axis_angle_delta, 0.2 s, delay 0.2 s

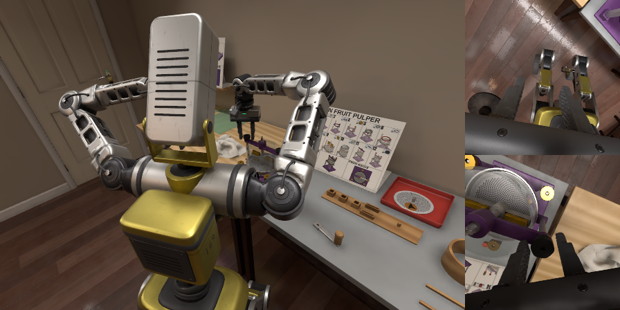R 449 -26 263, 0 0 -100, -8 100 0, 37. L 246 174 323, 0 0 -100, -4 -100 0, 48. Base. Camera -339 -269 704, 78 31 -54, 31 -95 -10

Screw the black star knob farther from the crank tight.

right position: 0.0 0.0 0.0; rotation: 0.00 0.00 1.00 52.0
left position: 0.0 0.0 0.0
base: 0.0 0.0 0.0
